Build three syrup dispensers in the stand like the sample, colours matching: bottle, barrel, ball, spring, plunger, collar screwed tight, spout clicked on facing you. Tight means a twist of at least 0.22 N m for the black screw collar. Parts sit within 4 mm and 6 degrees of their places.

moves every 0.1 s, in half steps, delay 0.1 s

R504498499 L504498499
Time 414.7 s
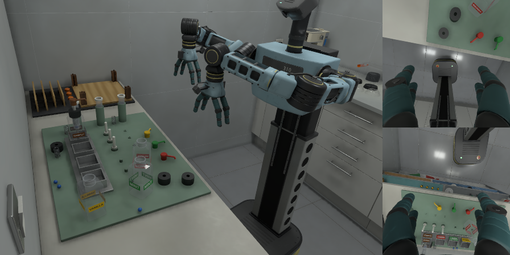C528 R501605573500600500562500422112t519434631i519566631m481566631r481434631e520574643 L525612492500600500438500578112t519566631i519434631m481434631r481566631e592572458

R504494499 L504494501
R504482501e500480500 L504482501e498482501
R502462501e500462500 L502464501e498464501
R502444501e498444499 L502444499e498446501
R504432499e499434498 L504432499e499438502
R504430499e499434498 L504430499e499436504
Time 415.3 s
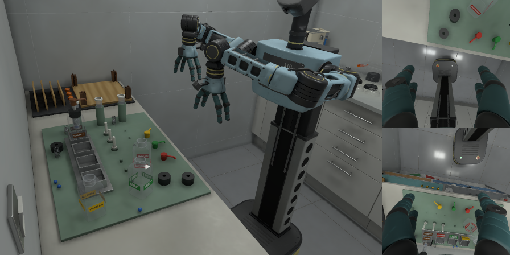C528 R501599573500600500562500422112t519434631i519566631m481566631r481434631e520566643 L525606492500600500438500578112t519566631i519434631m481434631r481566631e592565458

R504434499e499438498 L504434499e499440504
R504442499e499444498 L504444501e498446501
R502446501e500446500 L504448501e498448501
R502456501e500450500 L504456501e498452499
R504470501e499464502 L504470499e500464500
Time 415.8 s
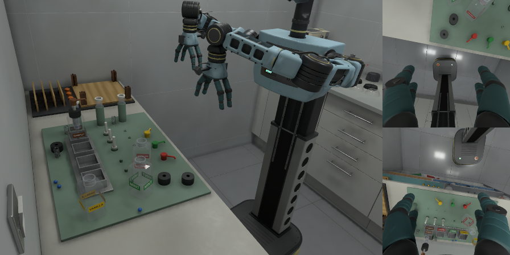C528 R501586573500600500562500422112t519434631i519566631m481566631r481434631e520555643 L525593492500600500438500578112t519566631i519434631m481434631r481566631e592554458

Le500480500
R504494499
hold
hold
hold
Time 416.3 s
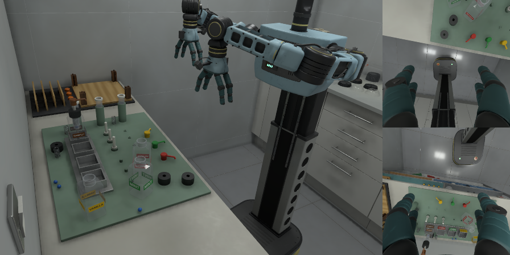C528 R501584573500600500562500422112t519434631i519566631m481566631r481434631e520553643 L525591492500600500438500578112t519566631i519434631m481434631r481566631e592551458

hold
B501500498
B504498492
B510494481
B517490469
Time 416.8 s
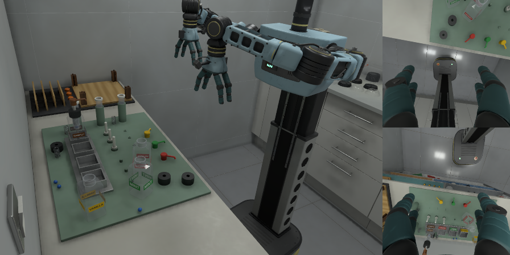C528 R501583575500600500560500420112t519434631i519566631m481566631r481434631e520553645 L522590494500600500440500580112t519566631i519434631m481434631r481566631e587551458

B523487458
L493502503 B527484449
B531481441
B535478433
B538476427
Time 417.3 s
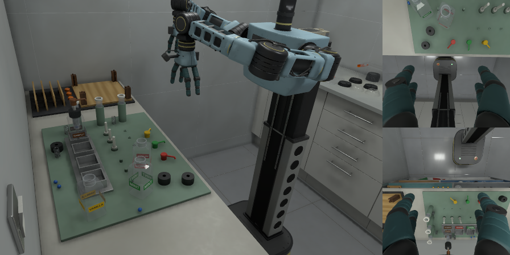C528 R487584597500600500543500410112t519434631i519566631m481566631r481434631e521553661 L492591513500600500457500590112t519566631i519434631m481434631r481566631e550551465

B540475423
B541474421
B542474420
B541474421
B539475423
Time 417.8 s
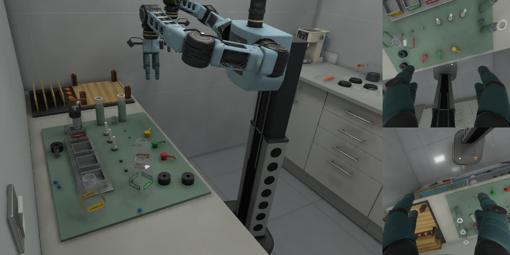C528 R477584633500600500516500401112t519434631i519566631m481566631r481434631e529553685 L458591551501600500485500599112t519566631i519434631m481434631r481566631e500551488

B537477428
B535479434
B531482442
B526484450
B521488460
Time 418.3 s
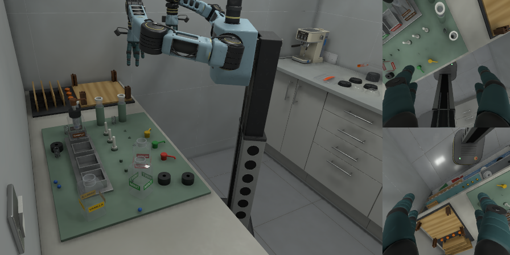C528 R478584662500600500492500400112t519434631i519566631m481566631r481434631e540553701 L440591587500600500508500600112t519566631i519434631m481434631r481566631e466551516

B516491471
B509495482
hold
hold
hold
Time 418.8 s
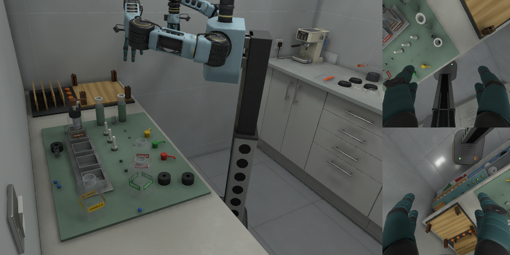C528 R480584670500600500486500401112t519434631i519566631m481566631r481434631e543553705 L437591597500600500514500599112t519566631i519434631m481434631r481566631e459551524

hold
hold
hold
R502500499
hold
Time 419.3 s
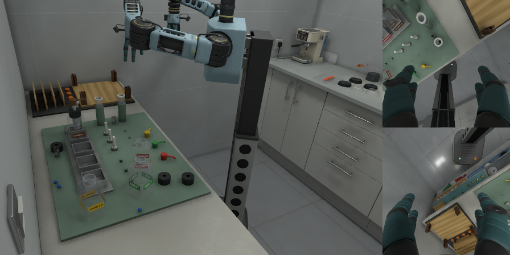C528 R479584670500600500486500401112t519434631i519566631m481566631r481434631e543553705 L437591597500600500514500599112t519566631i519434631m481434631r481566631e459551525

hold
hold
hold
hold
E503500
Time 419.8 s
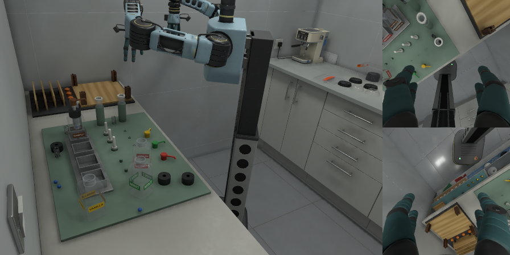C528 R479584669500600500486500401112t519434631i519566631m481566631r481434631e543553705 L437591597500600500514500599112t519566631i519434631m481434631r481566631e459551525

E518500
E545500
E579500
E611500
E634500
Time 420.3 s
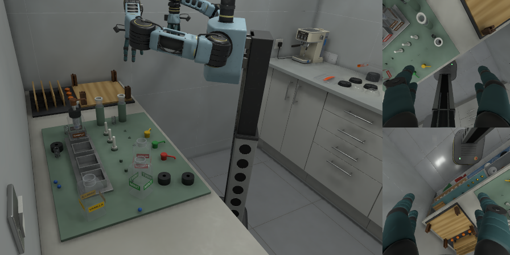C528 R479584669500600500486500401112t519434631i519566631m481566631r481434631e543553705 L437591597500600500514500599112t519566631i519434631m481434631r481566631e459551525

E646500
E645500
E632500
E607500
E573500
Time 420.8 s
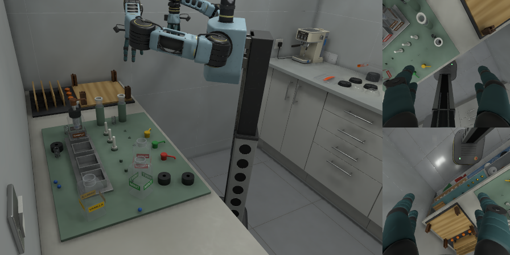C528 R479584670500600500486500401112t519434631i519566631m481566631r481434631e543553705 L437591597500600500514500599112t519566631i519434631m481434631r481566631e459551525

hold
hold
hold
hold
hold
hold
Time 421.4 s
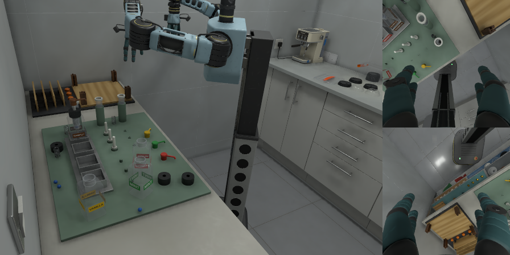C528 R479584670500600500486500401112t519434631i519566631m481566631r481434631e543553705 L437591597500600500514500599112t519566631i519434631m481434631r481566631e459551525

hold
L508504474t500488500i500512500m500512500r500488500
L514512449
L523520414t500489500i500511500m500511500r500489500
L528526389t500489499i500510499m500510499r500489499
L533530371t500489500i500511500m500511500r500489500
L537534364t500489500i500511500m500511500r500489500
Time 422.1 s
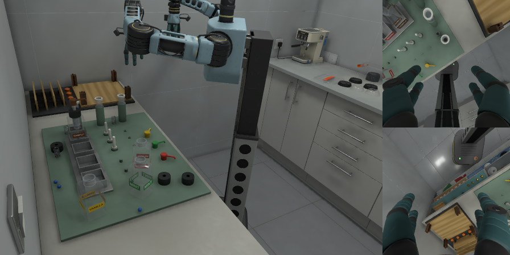C528 R479584670500600500486500401112t519434631i519566631m481566631r481434631e543553705 L440594584500600500514500599084t519549631i519449631m481449631r481551631e459554508

L538534362498502499500t500488500i500512500m500512500r500488500
L538534362t500488500i500511500m500511500r500489500
L537534364t500488500i500511500m500511500r500489500
L536534361t500493500i500512500m500512500r500488500
L536534361t500495500i500505500m500505500r500495500
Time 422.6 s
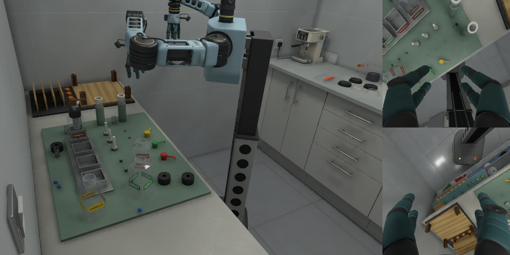C528 R479584669500600500486500401112t519434631i519566631m481566631r481434631e543553705 L447601557499600501515500599050t519532631i519465631m481465631r481535631e469560481

L536534361t500496500i500505500m500505500r500495500
L536534361t500495499i500507499m500507499r500493499
L538536362498502499500t500485495i500523493m500523493r500477493
L538534362t500495499i500508498m500508498r500492498
L538534362t500504501i500497501m500497501r500504501
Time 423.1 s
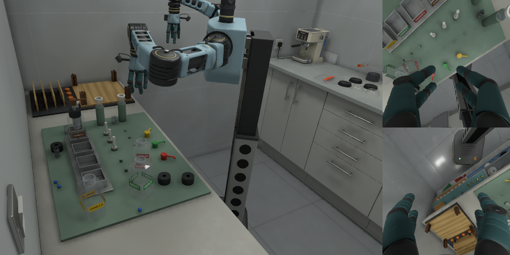C528 R479584669500600500486500401112t519434631i519566631m481566631r481434631e543553705 L454608529500600501515499599022t519520629i519481629m481481629r481519629e492562460

L535534363i500490503m500490503
L535534363
L535534363
L538536367e632488482
L534542379i500499500m500499500
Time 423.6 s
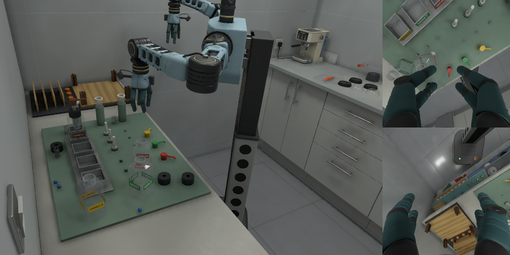C528 R479584669500600500486500401112t519434631i519566631m481566631r481434631e543553705 L461615502500600501516499599037t519527631i519474631m481474631r481527631e521560451

L529548397
L521550428
L511546457
L507530483
hold
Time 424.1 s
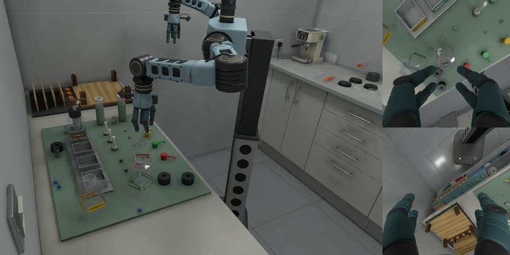C528 R479584669500600500486500401112t519434631i519566631m481566631r481434631e543553704 L465625485500600500516500599038t519527631i519473631m481473631r481527631e532558451

L503504499500502500500
L503500499
hold
hold
hold
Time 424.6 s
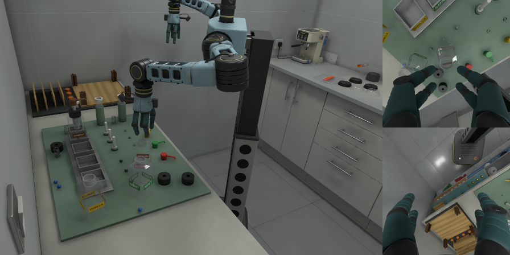C528 R479584669500600500486500401112t519434631i519566631m481566631r481434631e543553705 L465626485500600500517500599038t519527631i519473631m481473631r481527631e532558451

hold
hold
L504498501
hold
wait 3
L493516503
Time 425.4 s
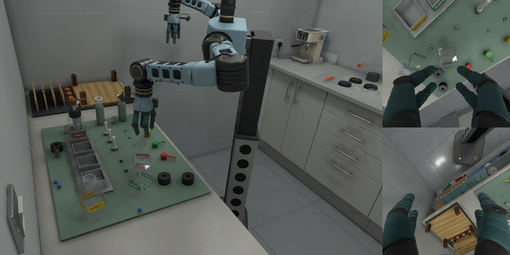C528 R479584669500600500486500401112t519434631i519566631m481566631r481434631e543553704 L465626485500600500517500599038t519527631i519473631m481473631r481527631e533558451

L484532506
L482552505
L487562506499500502500
L493562503
L499552502
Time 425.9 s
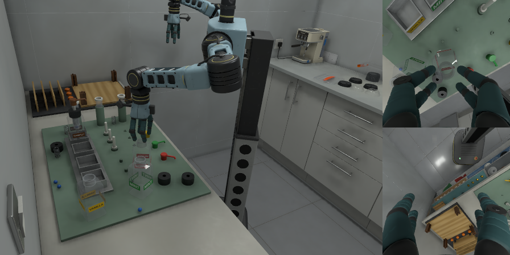C528 R479584669500600500486500401112t519434631i519566631m481566631r481434631e543553705 L462636486501600500516500599038t519527631i519473631m481473631r481527631e527559451

L503532499
L504516501
hold
hold
hold
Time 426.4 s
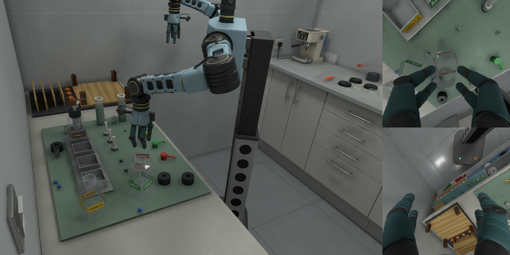C528 R479584669500600500486500401112t519434631i519566631m481566631r481434631e543553705 L462640486500600500516500599038t519527631i519473631m481473631r481527631e525559451

Lt500495500i500506500m500506500r500494500
Lt500488500i500512500m500512500r500488500
Li500512500m500512500r500488500
Lt500488500i500512500m500512500r500488500
Lt500498499i500504498m500504498r500496498
Lt500496497i500508496m500508496r500492496
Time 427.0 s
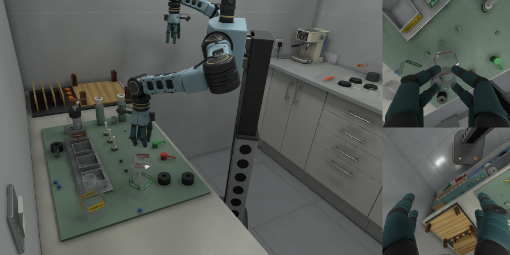C528 R479584669500600500486500401112t519434631i519566631m481566631r481434631e543553705 L462640486500600500516500599018t519517631i519483632m481483632r481517631e526559451

L503496499t500495497i500511495m500511495r500490495
L500474500500498500500
L491450503500494500500m500509497
L461434515500488500500
L426430528500482500500t500496499i500507498m500507498r500493498
L394440540500478500500i500509497m500508497r500492497
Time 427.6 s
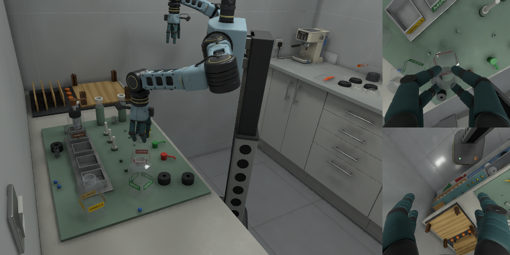C528 R480584669500600500486500401112t519434631i519566631m481566631r481434631e543553705 L459633487500600500512500599016t519516630i519484630m481484630r481516630e522560451

L374454546500476500500t500494498i500510496m500510496r500490496
L366464551500474500500i500511496m500511496r500489496
L365468552502474501500e368514545
L367468553501474503500m500510496
L368468552501474503500
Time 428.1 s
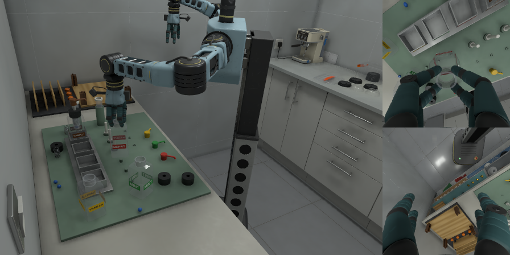C528 R479584669500600500486500401112t519434631i519566631m481566631r481434631e543553705 L436625495501600500497500600016t519516630i519484630m481484630r481516630e501564455

L366468551498474503500
L366474551499474502500
L375492547499476502500
L394512540499478504500
L430530526
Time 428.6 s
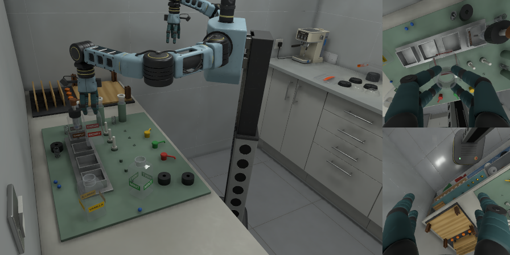C528 R479584669500600500486500401112t519434631i519566631m481566631r481434631e543553705 L407620506502600501478500598015t519516630i519484630m481484630r481516630e474565475

L465540513499492504500
L489532502
hold
Lt499497499i500506498m500506498r500493498
hold
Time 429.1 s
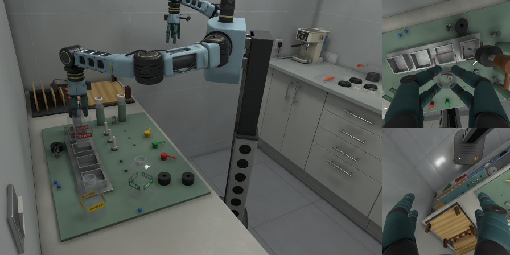C528 R479584669500600500486500401112t519434631i519566631m481566631r481434631e543553705 L400625509500600501473499596016t519516630i519484630m481484630r481516630e471567479

L503500499
hold
hold
hold
hold
hold
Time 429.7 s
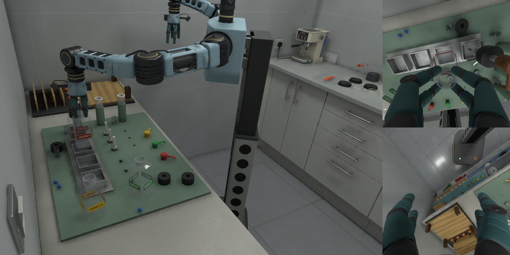C528 R479584669500600500486500401112t519434631i519566631m481566631r481434631e543553705 L400626508500600501473499596016t518517630i519484630m481484630r481516631e471567479

L504498498
hold
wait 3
L499500497
L497500498
L493500496500498500500
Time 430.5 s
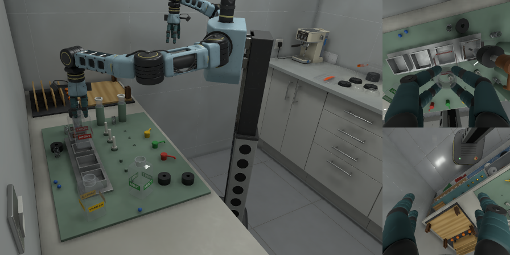C528 R479584669500600500486500401112t519434631i519566631m481566631r481434631e543553705 L400626508500600501473499596016t518517630i519484630m481484630r481516631e471567479

L493500496
L492502494
L492502494
L493504496
L498506496
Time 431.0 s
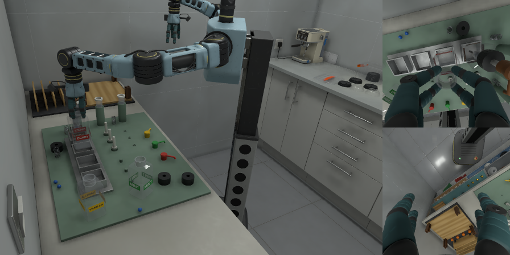C528 R479584669500600500486500401112t519434631i519566631m481566631r481434631e543553705 L398626507500600501472499596016t518517630i519484630m481484630r481516631e470567481

L501510498
L503512499
L503512499
L503512499
L503514499
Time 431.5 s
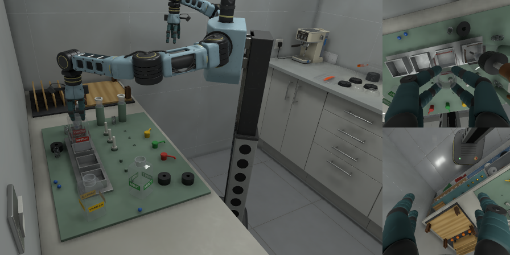C528 R479584669500600500486500401112t519434631i519566631m481566631r481434631e543553705 L397629507500600501472499596016t518517630i519484630m481484630r481516631e470568481

L503514499
L503514499
L503514499
L503512499
L503512499
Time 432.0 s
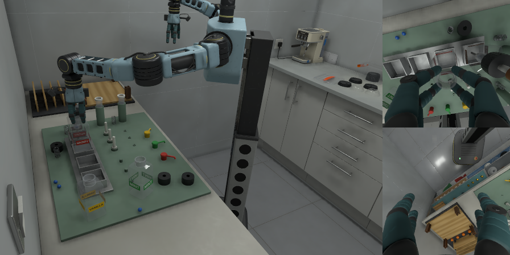C528 R479584669500600500486500401112t519434631i519566631m481566631r481434631e543553705 L397632507500600501472499596016t518517630i519484630m481484630r481516631e470569481

L503512499
L503514499
L503514499
L503514499
L503512499
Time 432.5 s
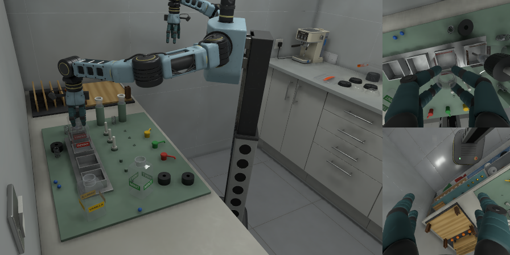C528 R479584669500600500486500401112t519434631i519566631m481566631r481434631e543553705 L397635507500600501472499596016t518517630i519484630m481484630r481516631e470571482

L503512499
L503512499
L503512499
L503510499
hold
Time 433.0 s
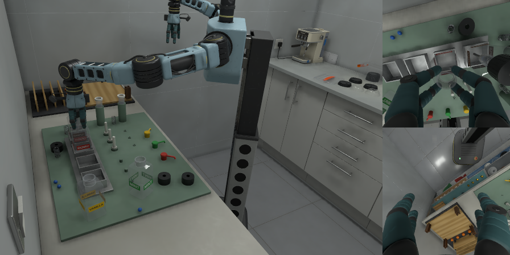C528 R479584669500600500486500401112t519434631i519566631m481566631r481434631e543553705 L397638507500600501472499596016t518517630i519484630m481484630r481516631e470572482

hold
L503502499t500496499i500507498r500492497
Lt500495498i500508497m500508497r500490496
Lt500494498i500510497m500509497r500489496
Lt500495499i500508498m500507498r500491497
L503502499t500499500i500503499m500502499r500497499
Lt500502500i500499500m500499500r500502500
Lt500504500i500497500m500497500r500504500
Lt500505500i500495500m500495500r500505500
Lt500510500i500490500m500490500r500510500
